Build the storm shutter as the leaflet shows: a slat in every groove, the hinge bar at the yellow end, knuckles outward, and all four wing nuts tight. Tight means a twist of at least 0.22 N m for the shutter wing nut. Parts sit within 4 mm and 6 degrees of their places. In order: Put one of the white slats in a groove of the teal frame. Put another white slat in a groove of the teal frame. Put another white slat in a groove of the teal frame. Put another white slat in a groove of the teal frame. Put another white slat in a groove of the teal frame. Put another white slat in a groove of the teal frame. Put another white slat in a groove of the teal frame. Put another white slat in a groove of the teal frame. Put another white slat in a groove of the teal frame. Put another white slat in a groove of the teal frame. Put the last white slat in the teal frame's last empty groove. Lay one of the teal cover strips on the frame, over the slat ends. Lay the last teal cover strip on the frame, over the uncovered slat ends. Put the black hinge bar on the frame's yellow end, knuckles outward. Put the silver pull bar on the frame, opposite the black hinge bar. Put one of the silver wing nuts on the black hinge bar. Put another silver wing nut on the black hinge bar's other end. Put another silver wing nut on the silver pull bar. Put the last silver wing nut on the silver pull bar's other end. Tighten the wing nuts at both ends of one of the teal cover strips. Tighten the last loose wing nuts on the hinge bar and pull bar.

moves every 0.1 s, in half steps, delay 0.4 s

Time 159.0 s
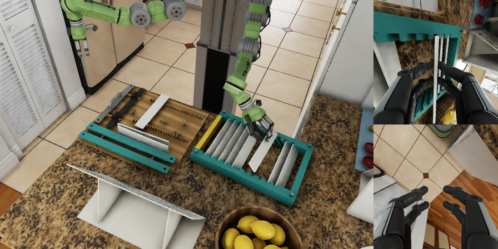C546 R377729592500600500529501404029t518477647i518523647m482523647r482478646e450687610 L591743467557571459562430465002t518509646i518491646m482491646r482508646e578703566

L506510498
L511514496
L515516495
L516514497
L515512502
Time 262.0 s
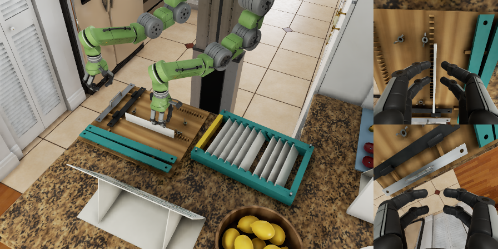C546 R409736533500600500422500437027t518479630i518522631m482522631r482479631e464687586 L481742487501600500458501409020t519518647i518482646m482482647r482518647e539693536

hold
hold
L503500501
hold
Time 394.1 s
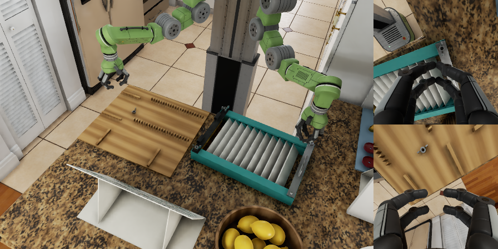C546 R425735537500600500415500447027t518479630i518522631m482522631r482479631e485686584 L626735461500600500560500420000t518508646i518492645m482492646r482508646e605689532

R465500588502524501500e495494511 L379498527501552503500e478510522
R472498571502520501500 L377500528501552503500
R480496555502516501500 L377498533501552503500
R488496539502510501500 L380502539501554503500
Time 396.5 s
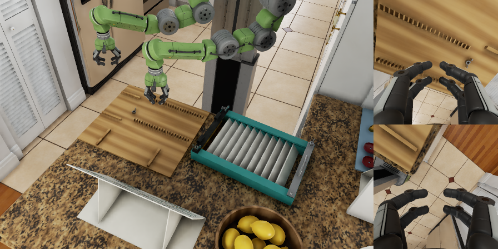C546 R410735577500600500401500483027t518479630i518522631m482522631r482479631e484687596 L473737515501600500401501511014t518515647i518485646m482485646r482515647e547681541

L462532517500516504500
L483544507500508504500
L495548502
L500540500
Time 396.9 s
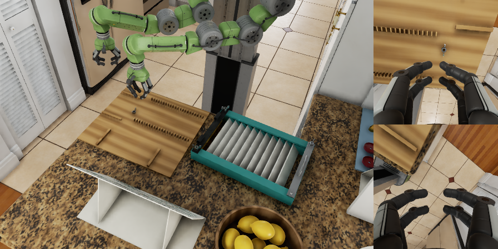C546 R410735577500600500401500483027t518479630i518522631m482522631r482479631e484687596 L454738524502600500408502540014t518515647i518485646m482485646r482515647e530673542

L501528498
L502512501
hold
R504498502
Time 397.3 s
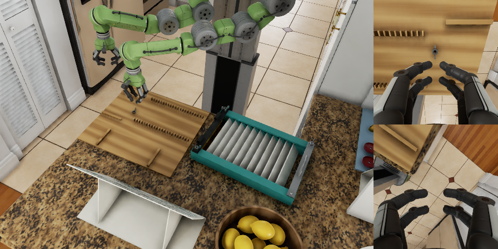C546 R410735577500600500401500483027t518479630i518522631m482522631r482479631e484687596 L450748526501600500411501545014t518515647i518485646m482485646r482515647e525672543

hold
hold
hold
R502500501 L504498500
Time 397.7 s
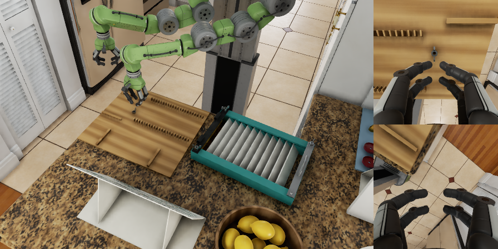C546 R411735577500600500401500483027t518479630i518522631m482522631r482479631e484687596 L450750526500600500410500544014t518515647i518485646m482485646r482515647e525674543

R502502501 L505498498
R504502502
L504496500
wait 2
L504510502500498500500
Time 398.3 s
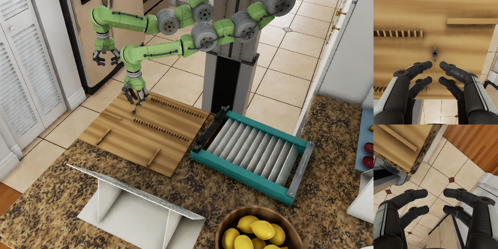C546 R410736577500600500401500483027t518479630i518522631m482522631r482479631e484687596 L450750525500600500410500544014t518515647i518485646m482485646r482515647e525674543

L504520500
L506524501500498500500
L506522501500498500500
L504518502
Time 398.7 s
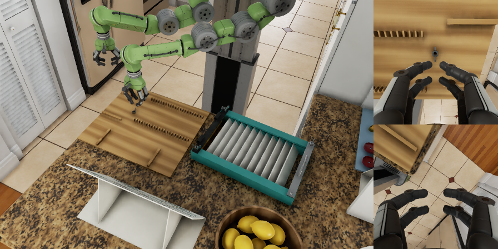C546 R411736577500600500401500483027t518479630i518522631m482522631r482479631e484687596 L450750525500600500410500544014t518515647i518485646m482485646r482515647e525674543

L502512501
Re492522498 L502506501e496494500
hold
hold
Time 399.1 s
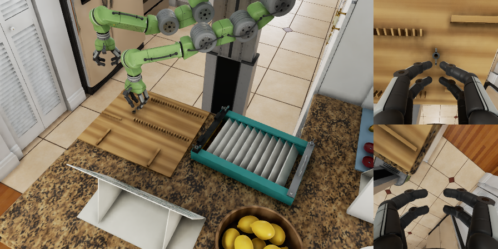C546 R410736577500600500401500483027t518479630i518522631m482522631r482479631e484687596 L451756525500600500410500543014t518515647i518485646m482485646r482515647e524675543

Lt500497500i500502500m500502500r500497500
Lt500494500i500504500m500505500r500495500
Li500504500r500495500
Lt500494500i500504500m500505500r500495500
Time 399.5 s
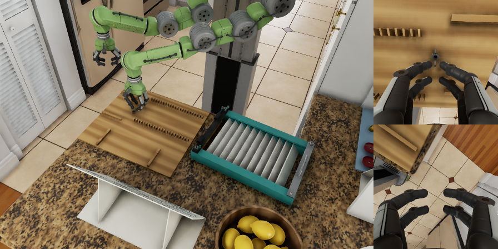C546 R410736577500600500401500483027t518479630i518522631m482522631r482479631e484690596 L450757525500600500410500543014t518515647i518485646m482485646r482515647e523674542

Lt500494500i500505500m500505500r500495500
Lm500505500r500495500
Lt500498499i500501500m500503500r500498500
L505488503t500494496i500509496m500507496r500493496
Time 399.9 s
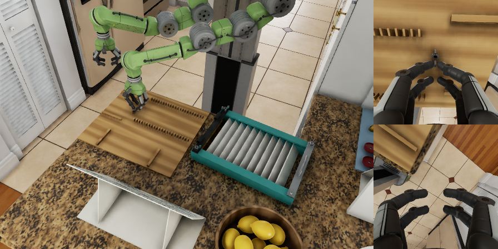C546 R411736577500600500401500483027t518479630i518522631m482522631r482479631e484690596 L450757525500600500410500543003t518508647i518489646m482490647r482510647e523674542

L505474503t500489494i500516492m500514492r500486492
L504460500t500486493i500521490m500518490r500481490
L507458499i500520490
L504464500
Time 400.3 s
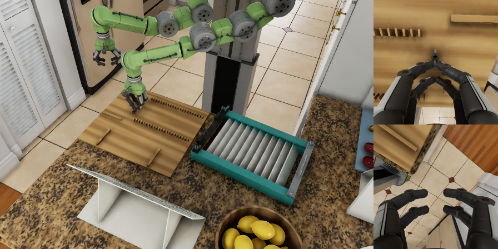C546 R410736577500600500401500483027t518479630i518522631m482522631r482479631e484690596 L450757525500600500410500543001t518506647i518490647m482493647r482507647e523674542

L504476502r500483491
L504486502
hold
hold
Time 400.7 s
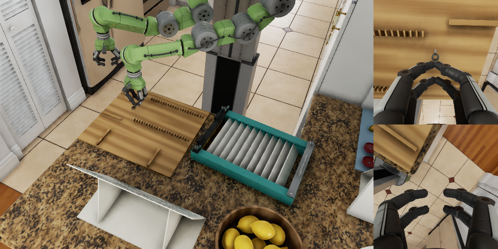C546 R411736577500600500401500483027t518479630i518522631m482522631r482479631e484690596 L451749525500600500410500543000t518505646i518491646m482494645r482505646e525674543

hold
L504484500
L507468499
L511450496500498500500
L517444493500496500500
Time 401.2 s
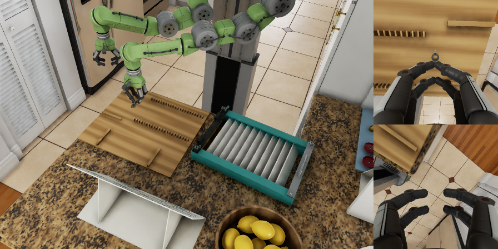C546 R410736577500600500401500483027t518479630i518522631m482522631r482479631e484690596 L451747525500600500410500543000t518505646i518491646m482494645r482505646e525672543

L534454481500492500500
L554470464501486498500e539516488
L571484446501482498500
L584494434501476498500
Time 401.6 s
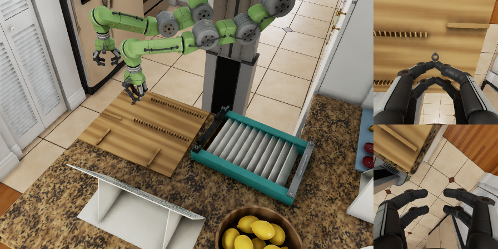C546 R410736577500600500401500483027t518479630i518522631m482522631r482479631e484690596 L451741525500600500409500542000t518505646i518491646m482494645r482505646e527671543

L595500429499474497500
L598502428499472497500
L598504428501472498500
L598504428501472498500
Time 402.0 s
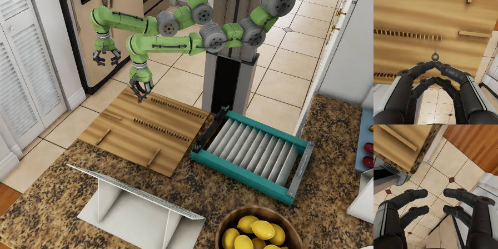C546 R410736577500600500401500483027t518479630i518522631m482522631r482479631e484690596 L461734517499600500406499534000t518505646i518491646m482494645r482505646e535674540

R502498501 L602502430499472497500
L606500430499472497500
L610498427499472497500
L610496427501472498500
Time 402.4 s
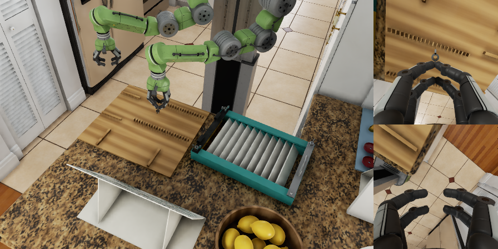C546 R411736577500600500401500483027t518479630i518522631m482522631r482479631e484690596 L481734502499600500401499514000t518505646i518491646m482494645r482505646e550680536

L607498424501472498500
L605500423499472497500
L601502423499472497500
L600502424499472497500
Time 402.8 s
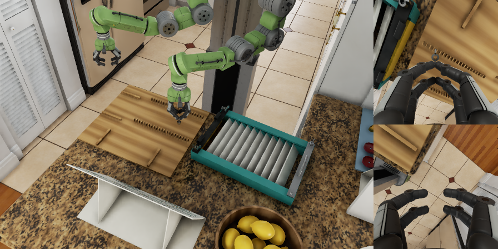C546 R410736577500600500401500483027t518479630i518522631m482522631r482479631e484690596 L503734486500600500400500493000t518505646i518491646m482494645r482505646e563683534

L601502427498472499500
L603502428498472499500
L604500429498472499500
L603500426500472500500
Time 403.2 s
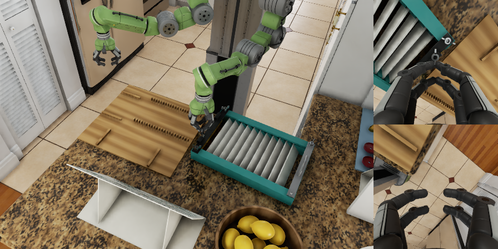C546 R411736577500600500401500483027t518479630i518522631m482522631r482479631e484690596 L527734468500600501404500471000t518505646i518491646m482494645r482505646e574684528

L600496424500472500500
L597494425499472497500
L597492425499472497500
L599492426498472499500
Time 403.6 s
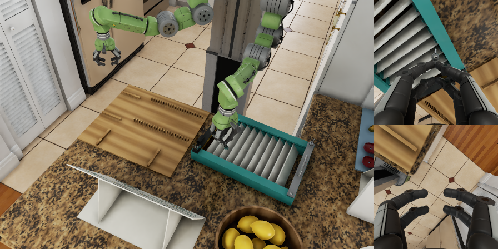C546 R411736577500600500401500483027t518479630i518522631m482522631r482479631e484690596 L546735454500600500412500453000t518505646i518491646m482494645r482505646e579684523

L602494430498474499500
L603498433496474498500e536472444
Re498496499 L594502437496474498500e536474446
L582504442498478499500
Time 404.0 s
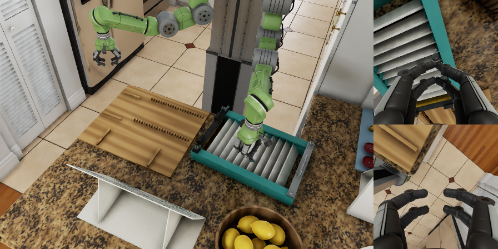C546 R411736577500600500401500483027t518479630i518522631m482522631r482479631e484690596 L567734437500600501423501436000t518505646i518491646m482494645r482505646e585681511

L566504452498482499500
L553502461496486498500
L536514478496490498500
L520522487497494501500
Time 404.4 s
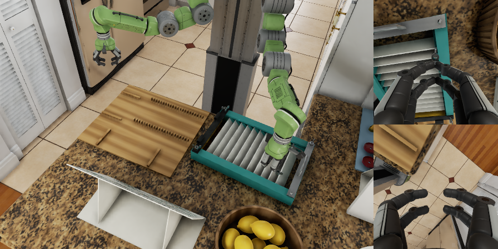C546 R411735577500600500401500483027t518479630i518522631m482522631r482479631e484689596 L588734422500600501438501422000t518505646i518491646m482494645r482505646e593675499

L506524496
L500518500
L498512504498500499500
hold
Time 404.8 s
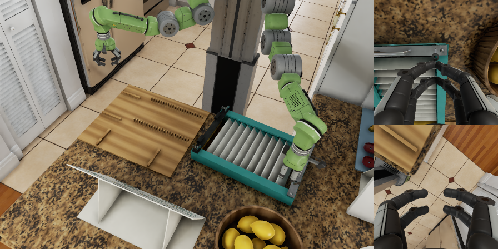C546 R411735577500600500401500483027t518479630i518522631m482522631r482479631e484689596 L600736414500600501447501415000t518505646i518491646m482494645r482505646e598672491

L499498502
hold
Lt500488494i500520489
hold
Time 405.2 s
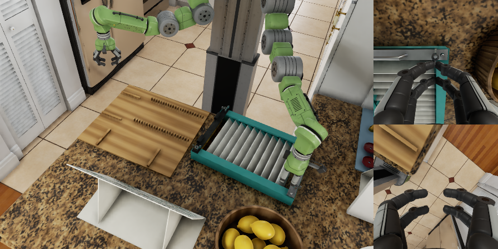C546 R411735577500600500401500483027t518479630i518522631m482522631r482479631e484689596 L601740413500600501448500415000t518505646i518491646m482494645r482505646e599673490

hold
L498498504
L497500505
hold
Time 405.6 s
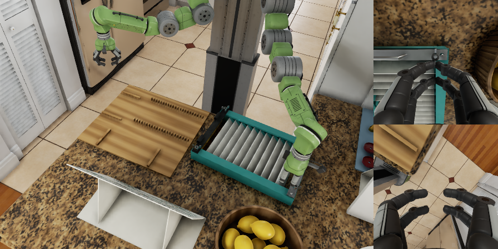C546 R411735577500600500401500483027t518479630i518522631m482522631r482479631e484689596 L601740413500600500448500415000t518505646i518491646m482494645r482505646e598674490

hold
hold
L496498496
L487498489
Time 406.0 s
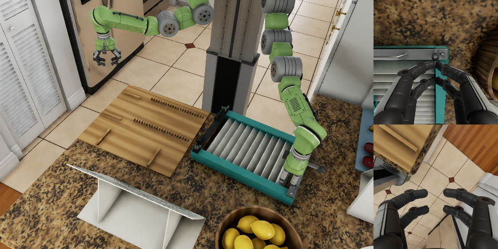C546 R411735577500600500401500483027t518479630i518522631m482522631r482479631e484689596 L601741413500600500448500415000t518505646i518491646m482494645r482505646e598674490

L487502485
L492506485
L495506493
L498506499
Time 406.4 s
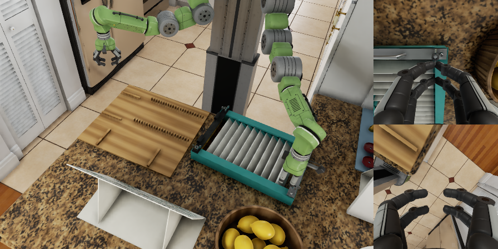C546 R411735577500600500401500483027t518479630i518522631m482522631r482479631e484689596 L600741412500600500448500415000t518505646i518491646m482494645r482505646e598674490

L501504503
L501502503
L501504503
L499506502
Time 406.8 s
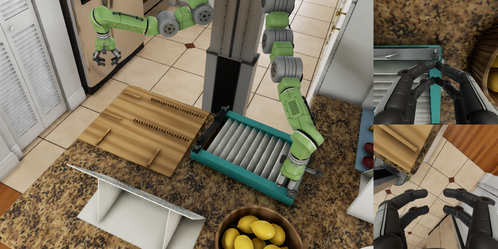C546 R411736577500600500401500483027t518479630i518522631m482522631r482479631e484689596 L598742409500600501448501415000t518505646i518491646m482494645r482505646e597671486

L499506502
hold
L503502504
L504502502
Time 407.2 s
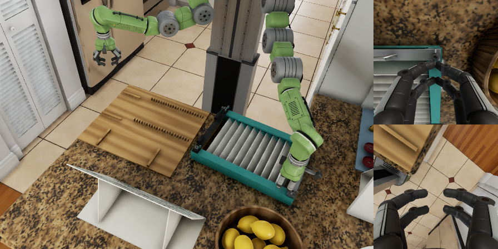C546 R411735577500600500401500483027t518479630i518522631m482522631r482479631e484689596 L598744409500600500448500415000t518505646i518491646m482494645r482505646e597671486

L504502502
L506498501
L507498499500504500500
L509500500500508500500
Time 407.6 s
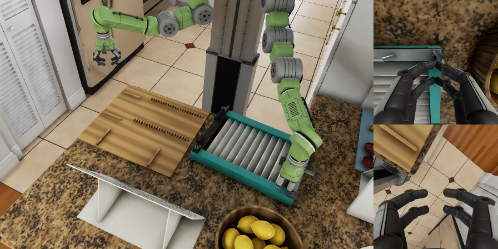C546 R411736577500600500401500483027t518479630i518522631m482522631r482479631e484689596 L598744409500600500448500415000t518505646i518491646m482494645r482505646e597672486

L509498504498512499500
L508500506498514499500
L506500505500516500500
L506500505500518500500
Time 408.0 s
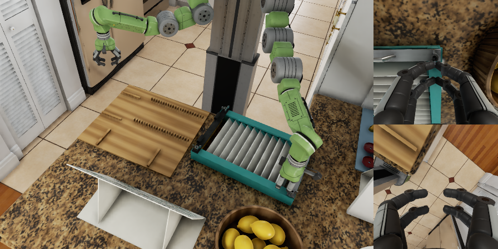C546 R410736577500600500401500483027t518479630i518522631m482522631r482479631e484689596 L598745409500600501445500416000t518505646i518491646m482494645r482505646e597672485

L506500505500520500500
L509498504500522500500
L511498505500526500500
L511498505500528500500
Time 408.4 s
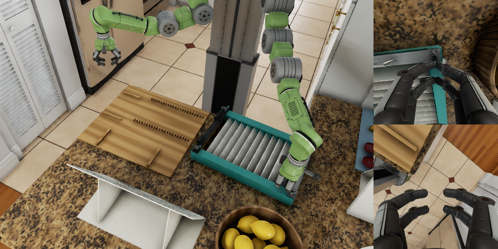C546 R411736577500600500401500483027t518479630i518522631m482522631r482479631e484689596 L598745410500600500437500422000t518505646i518491646m482494645r482505646e597673487

L511498505500528500500
L511498505500526500500
L510498503500516500500
hold
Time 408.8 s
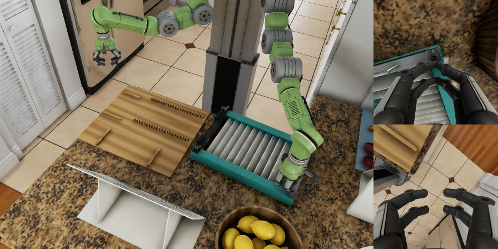C546 R411736577500600500401500483027t518479630i518522631m482522631r482479631e484689596 L599745411500600500425500434000t518505646i518491646m482494645r482505646e598673487

L504498500499502497500
hold
hold
L504496500t500489495i500518491m500515492r500484492
